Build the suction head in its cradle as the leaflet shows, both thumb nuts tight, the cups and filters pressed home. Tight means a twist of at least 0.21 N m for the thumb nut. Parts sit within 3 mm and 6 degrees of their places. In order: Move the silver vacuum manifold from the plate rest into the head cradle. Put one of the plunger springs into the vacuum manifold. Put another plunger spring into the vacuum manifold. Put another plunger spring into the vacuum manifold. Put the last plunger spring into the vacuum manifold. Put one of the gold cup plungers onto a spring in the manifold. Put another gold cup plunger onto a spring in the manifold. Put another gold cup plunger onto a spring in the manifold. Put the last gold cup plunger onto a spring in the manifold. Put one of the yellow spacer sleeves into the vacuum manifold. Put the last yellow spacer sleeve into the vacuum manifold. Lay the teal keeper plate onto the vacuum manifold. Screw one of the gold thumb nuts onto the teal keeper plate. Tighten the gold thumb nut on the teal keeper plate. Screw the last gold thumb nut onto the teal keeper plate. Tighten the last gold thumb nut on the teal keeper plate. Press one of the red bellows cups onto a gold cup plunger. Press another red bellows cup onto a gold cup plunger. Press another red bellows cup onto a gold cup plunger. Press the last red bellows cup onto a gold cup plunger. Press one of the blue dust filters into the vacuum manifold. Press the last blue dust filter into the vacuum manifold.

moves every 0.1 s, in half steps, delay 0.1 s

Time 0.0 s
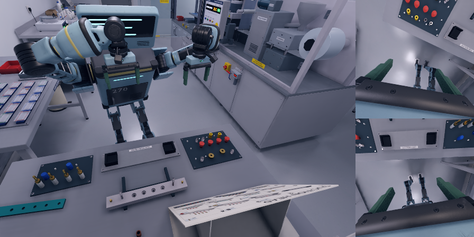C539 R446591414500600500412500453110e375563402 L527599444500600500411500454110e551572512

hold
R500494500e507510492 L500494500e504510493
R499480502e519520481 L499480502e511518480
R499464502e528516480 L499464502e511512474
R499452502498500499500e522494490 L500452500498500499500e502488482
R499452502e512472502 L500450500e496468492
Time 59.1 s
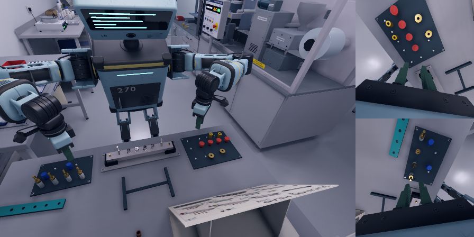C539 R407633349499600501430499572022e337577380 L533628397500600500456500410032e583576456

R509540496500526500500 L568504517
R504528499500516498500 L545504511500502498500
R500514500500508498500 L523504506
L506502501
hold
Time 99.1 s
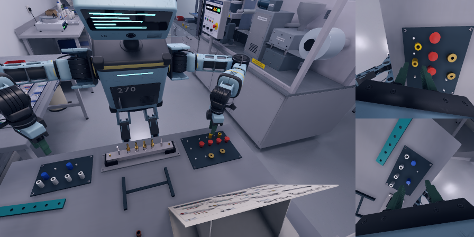C539 R380629355500600500411500547052e318582399 L552651411500600500504500400032e589587479

L498540500
L498544500
L500536500
L500520500
L500506500
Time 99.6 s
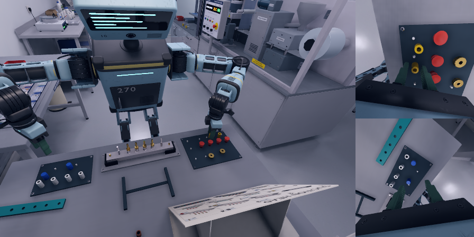C539 R380629355500600500411500547052e318582399 L552660411500600500504500400032e589590477

hold
hold
L500500500500500500468
hold
hold
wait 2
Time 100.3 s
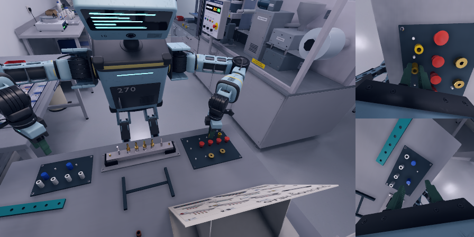C539 R380629355500600500411500547052e318582399 L552660411500600500504500400016e589590477

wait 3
L498478500e500486500
L493452496
L469434486
L442430477
L424440468
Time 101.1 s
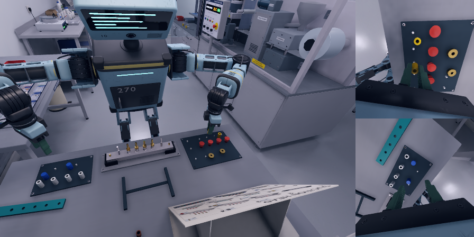C539 R380629355500600500412500547052e318582399 L547649409500600499504499400016e589586475

L414452466
L408462464e471468410
L405468461e459466403
L403474461e453470403
L403480461
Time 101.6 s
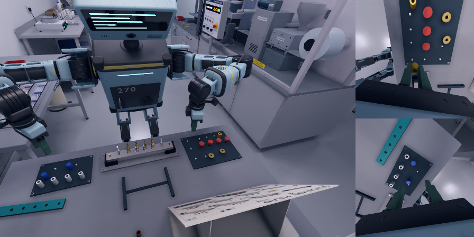C539 R380629355500600500412500547052e318582399 L522637399500600500504500400016e582578452

L402484463
L401486460
L405494461
L412500465e431490433
L434506475
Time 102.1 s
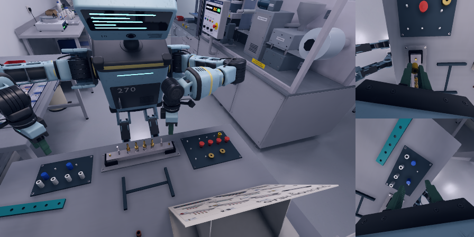C539 R380629355500600500412500547052e318582399 L496634389500600500504500400016e565574427

L459510483
L481510493
hold
hold
hold
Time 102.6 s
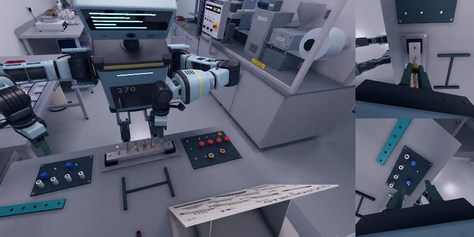C539 R380629355500600500411500547052e318582399 L488636385500600500504500400016e557574420

hold
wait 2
L500510500
L500520500
L500522500
L500518498
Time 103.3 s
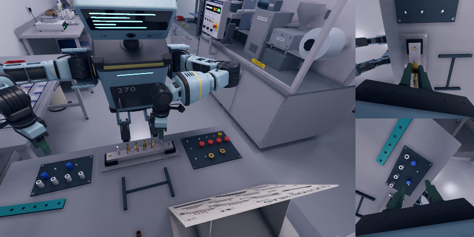C539 R380629355500600500412500547052e318582399 L488639386500600500504500400016e557575420

hold
L500502500
hold
hold
L500516500
L500532500
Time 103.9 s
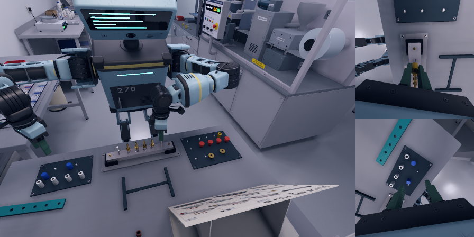C539 R380629355500600500412500547052e318582399 L488641385500600500504500400016e557576419

L500540500
L500538500
L500532500
L500526502
L500514500
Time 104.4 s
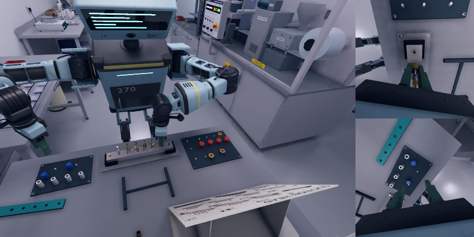C539 R380629355500600500412500547052e318582399 L488650385500600500504500400016e557582418

hold
hold
L500502500500500500516
hold
hold
hold
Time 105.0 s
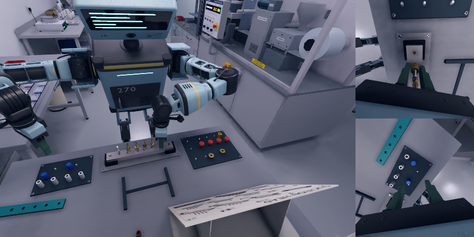C539 R380629355500600500412500547052e318582399 L488652385500600500504500400031e556583418

hold
hold
L500474500e500480502
L500450500e499468504
L500436500e500466506
L506436501e507464512
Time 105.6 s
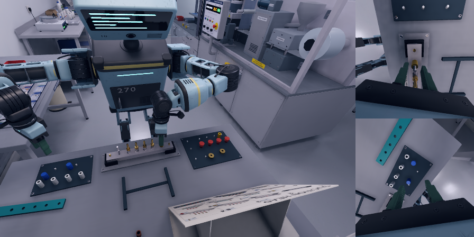C539 R380629355500600500411500547052e318582399 L488644385500600500504500400032e557579419

L531450510
L559470521
L585484530
L599494534
L604502537
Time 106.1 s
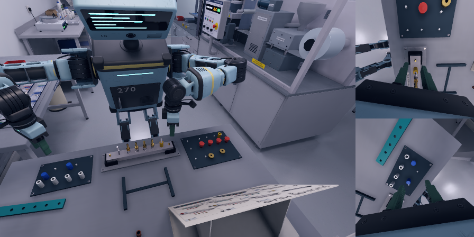C539 R380629355500600500411500547052e318582399 L502635390500600499504499400032e566574429

L604508537e565510591
L604512537e555512592
L604514537e548518595
L602516536e540520595
L602518536
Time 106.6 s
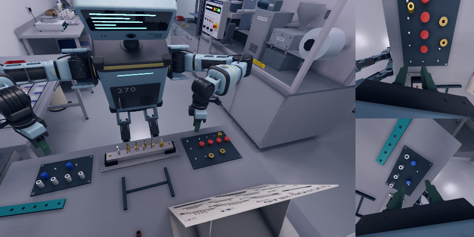C539 R380629355500600500412500547052e318582399 L531637401500600499504499400032e583578454

L601524534
L599528534
L595534533
L585540530
L559540521
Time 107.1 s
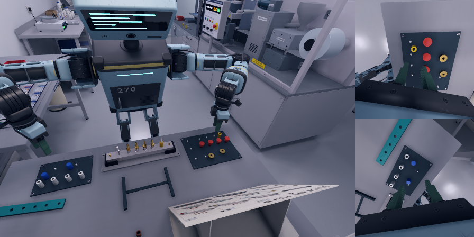C539 R380629355500600500411500547052e318582399 L558645410500600499504499400032e589585479

L532534510
L512520503
hold
hold
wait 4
L500520500
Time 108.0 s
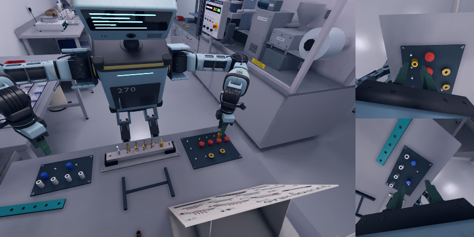C539 R380629355500600500412500547052e318582399 L564651412500600500504500400032e590588485

L498540500
L498544500
L500538500
L500520500
hold
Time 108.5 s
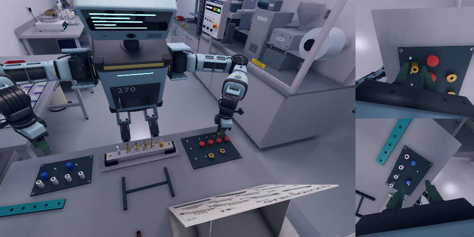C539 R380629355500600500411500547052e318582399 L564660412500600500504500400032e590590484

hold
L500500500500500500468
hold
hold
hold
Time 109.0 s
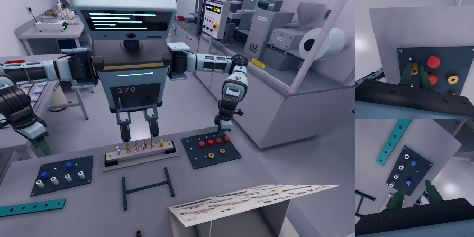C539 R380629355500600500411500547052e318582399 L564660412500600500504500400017e590590484

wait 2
L498476500e500488500
L490452498
L466436489
L439432478
L421440471
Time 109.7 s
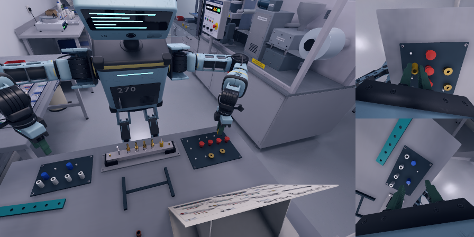C539 R380629355500600500412500547052e318582399 L561651411500600499504499400017e590588483

L411452469e489468423
L405464469
L403468469
L401474466
L399478466
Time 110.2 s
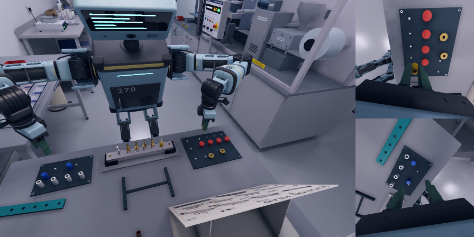C539 R380629355500600500412500547052e318582399 L536638403501600500504500400017e586580462

L397482465e454474406
L399482466e445474409
L399484466e438480412
L399490468e433484417
L399490466e427486422
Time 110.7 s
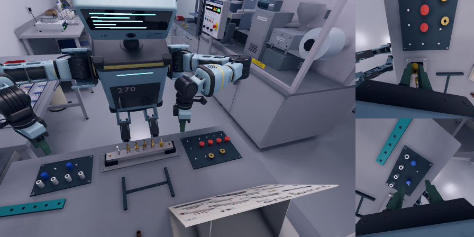C539 R380630355500600500412500547052e318582399 L508633394500600500504500400017e572574436

L397490465e422488426
L399494468e418490434
L399496466e413494438
L397496465e407498443
L397498467e405498451
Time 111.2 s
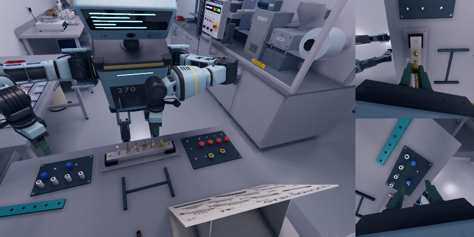C539 R380630355500600500412500547052e318582399 L480631384500600500504500400017e550571416

L397502467e404502457
L401506466e402506465
L405510467e404512471
L413514469e410512479
L436518477
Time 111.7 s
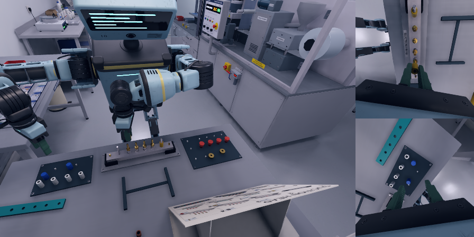C539 R380629355500600500412500547052e318582399 L452632375500600500504500400017e523572405

L462520486
L483514494
hold
hold
hold
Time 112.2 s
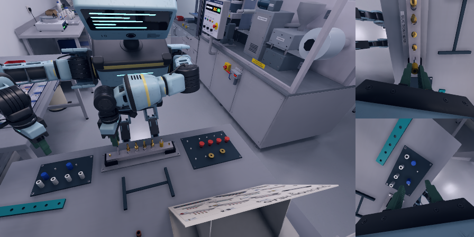C539 R380629355500600500411500547052e318582399 L442636372500600500504500400017e512574403

hold
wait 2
L500512500
L500522500
L500522500
L500516500
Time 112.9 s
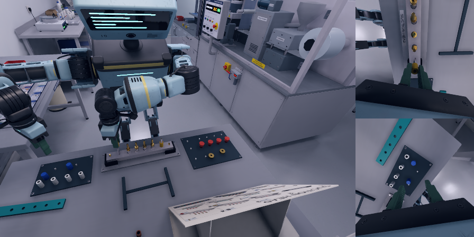C539 R380629355500600500412500547052e318582399 L442639372500600500504500400017e512576402

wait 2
L500500500
hold
L500504500
L500516500
L500530500
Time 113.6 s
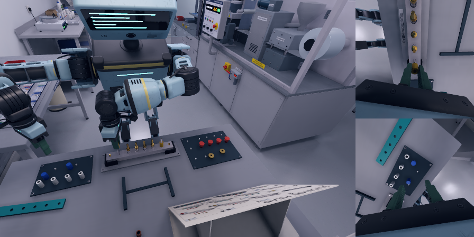C539 R380629355500600500412500547052e318582399 L442640372500600500504500400017e512577402

L500538500
L502538500
L502534500
L500524500
L500514500
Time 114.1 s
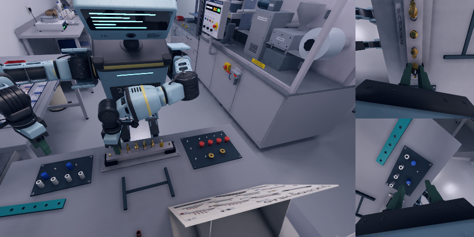C539 R380629355500600500412500547052e318582399 L442650372500600500504500400017e512582402

hold
hold
L500500500500500500525
hold
hold
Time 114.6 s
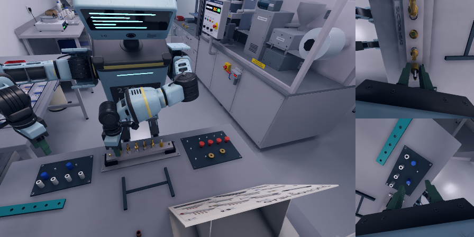C539 R380629355500600500412500547052e318582399 L442651372500600500504500400029e512583401

L500500500
hold
hold
L500478500
L500454500
L500440500
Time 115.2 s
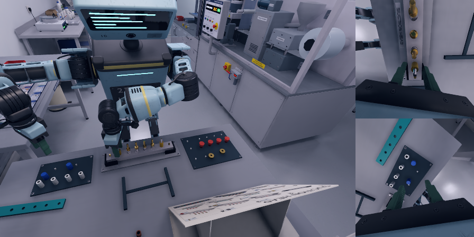C539 R380629355500600500411500547052e318582399 L442648372500600500504500400042e512582402

L504436501
L523446506500504500500
L547462512500508500500
L572474518502510500500
R500500498 L589478523502512499500
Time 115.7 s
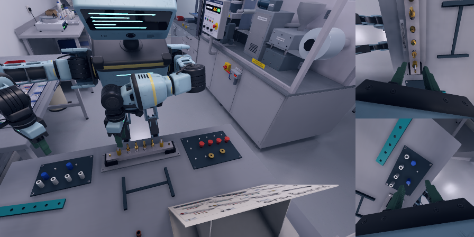C539 R380629355500600500412500547052e318582399 L449634374500600499500499400042e518574403

R497502487500508500500 L598484527500514498500e595482531
R491506471500516500500 L598488527500514500500
R485510455500524500500 L599490525502514500500
R481512444500530502500 L601492526502514499500
R481514437500534502500 L600492528500514498500
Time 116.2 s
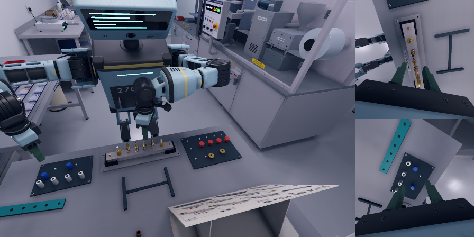C539 R378631347500600500419500559052e319582397 L476630381500600500487500401042e544571412

R481516437500534500500 L598492527500514500500
R478520439500534500500 L598494527502512500500e579504563
R479522439500536500500e521496476 L601496526502512500500e573502570
R480524439500534500500e523496475 L601496526500514498500
R482526440498534501500e525498473 L600496528500514498500
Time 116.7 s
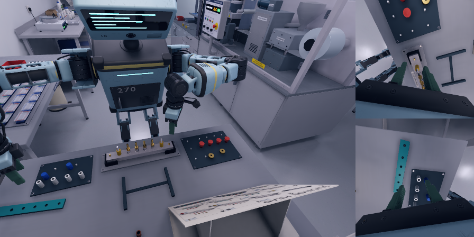C539 R373636330500600501443499582052e324582391 L504628388499600500474500403042e566572429

R481536446498534501500 L600498528500514500500
R484538450498534501500 L599498525500514500500
R486546457500532500500 L598502527502514499500
R489546468500530500500 L596502527502512499500
R494540482498524501500 L595502524500512500500e530514576
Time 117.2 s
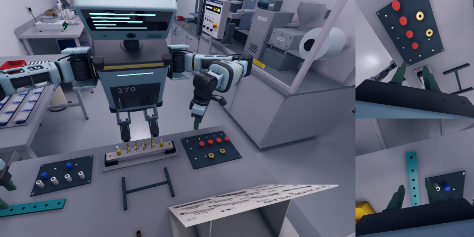C539 R369647316500600501472499596052e332584384 L531628396500600500461500408042e582577451

R498528493498514501500 L587502522500512500500e523508570
R498514500500506500500 L565504519500510498500
R500506500 L542506513500506498500
L521504505
hold
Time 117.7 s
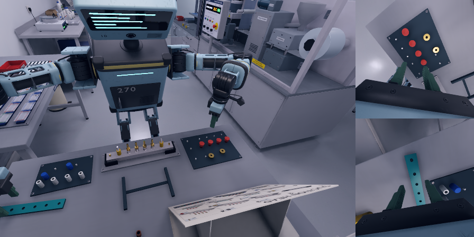C539 R368652315500600501481499598052e333586382 L549629401500600500454500411042e587580467

hold
hold
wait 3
R519500505500502500500
R537500509500504500500
R541500510
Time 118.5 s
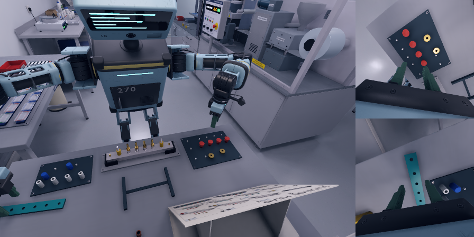C539 R370652315500600501482499598052e334586382 L549629401500600500454501411042e587580468

R532502510500502500500
R519502507
hold
hold
hold
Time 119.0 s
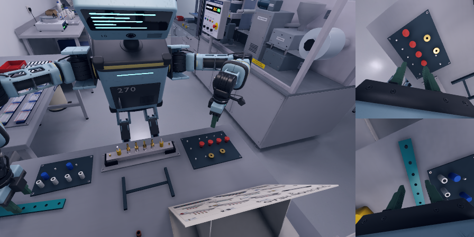C539 R377652317499600501483499599052e335586381 L549629401500600500454500411042e587580468

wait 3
R500516500
R500532500
R498542500
R498544500
R500538500
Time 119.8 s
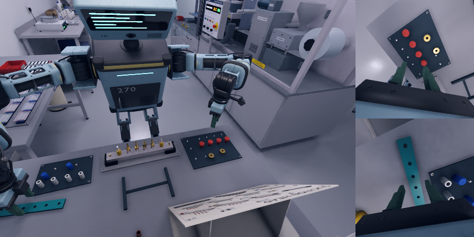C539 R376658317499600501483499599052e336588380 L549629401500600500454500411042e587580468

R500530500
R500516500
hold
hold
R500502500500500500460
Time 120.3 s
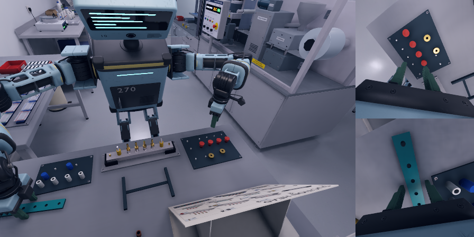C539 R376664317500600501483499599052e336590380 L549629401500600500454500411042e587580468

R500502500500500500460
R500504500500500500460
R500502500500500500465
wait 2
R500486502
R503468503
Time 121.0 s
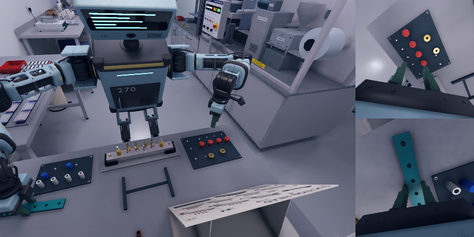C539 R377664317500600501483499599033e336590380 L549629401500600500454500411042e587580468

R514448510e495472505 L500500500
R529438522500498500500
R549434535500496500500
R564440547
R575448554500498498500
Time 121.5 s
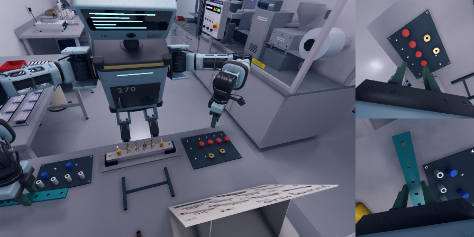C539 R383651322500600500482500598033e335584381 L549629401500600500454500411042e587580468

R578458559500496498500
R579466562
R583470563502496500500e527480482
R583474563e534476480
R585476563502496499500e536480478
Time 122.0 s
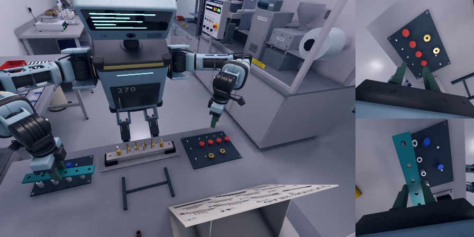C539 R404640338500600500479500598033e339580379 L549629401500600500454501411042e587580468

R585480563500496498500e547482477
R583484563e550484476
R585484563500496500500e556480475
R585488565e562482475
R585490565500496498500e570484477
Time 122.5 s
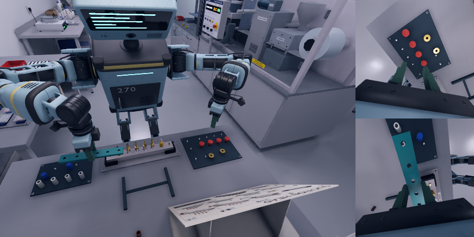C539 R427634356499600500476500597033e352574372 L549629401500600500454501411042e587580468

R585494565502496499500e576486478
R585496565502496500500e584488480
R585498563500496500500e588484485
R582504560
R574506556500498498500
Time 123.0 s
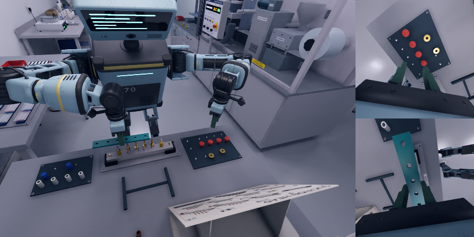C539 R450633374499600500472499596033e374570367 L549629401500600500454501411042e587580468

R553514542500498498500
R533516525500498498500
R515512512
hold
hold
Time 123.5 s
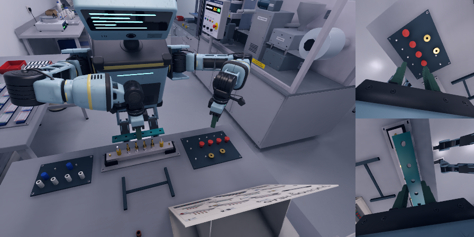C539 R463636384500600501471499596033e389571366 L549629401500600500454501411042e587580468

hold
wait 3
R504504483
R508508469
R507516473
R504522483
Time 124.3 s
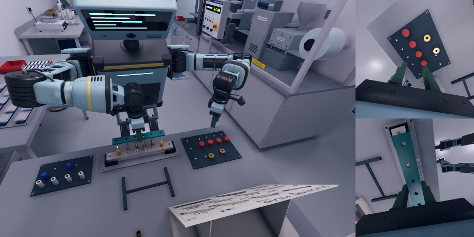C539 R464637381500600501471499596033e389572365 L549629401500600500454500411042e587580468

R502522492
R502518499
hold
R500502500
hold
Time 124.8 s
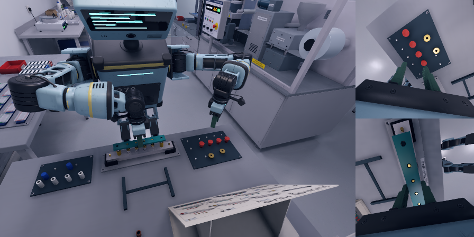C539 R465642378500600501471499596033e390575365 L549629401500600500454500411042e587580468

hold
R500510500
R500522500
R498526500
R500520500
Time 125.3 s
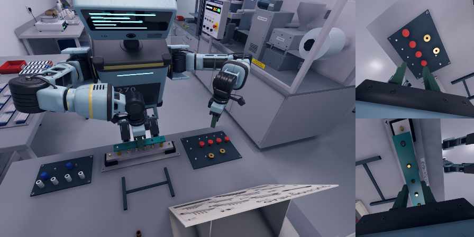C539 R465644378500600501471499596033e390576365 L549629401500600500454500411042e587580468

R500510500
hold
R500502500
hold
R500502500500500500519
hold
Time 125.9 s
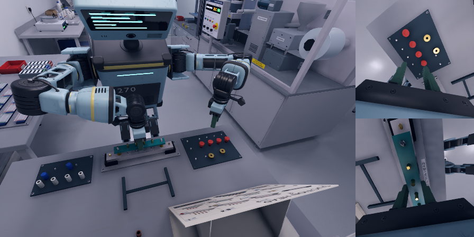C539 R465647378499600500471499596033e390577364 L549629401500600500454500411042e587580468

R500500500500500498500
R500500500
Re498492501
hold
hold
